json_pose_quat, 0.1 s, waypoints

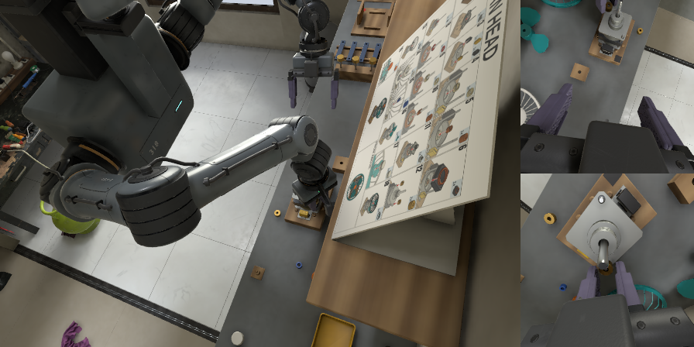R 482 -30 105, 0 0 -100, 60 80 0, 25. L 414 191 218, 9 -50 -86, -98 -17 0, 94. Base. Camera 631 -364 907, -34 40 -85, 91 36 -20
{"right": {"position": [0.482, -0.030, 0.105], "rotation": [0.001, -0.315, -0.949, 0.000], "gripper": 0.025}, "left": {"position": [0.414, 0.191, 0.218], "rotation": [0.167, 0.739, -0.621, 0.200], "gripper": 0.094}, "base": [0.000, 0.000, 0.000]}

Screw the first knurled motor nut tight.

{"right": {"position": [0.485, -0.025, 0.105], "rotation": [0.001, 0.027, -1.000, 0.001]}, "left": {"position": [0.414, 0.190, 0.218], "rotation": [0.165, 0.741, -0.620, 0.198]}}
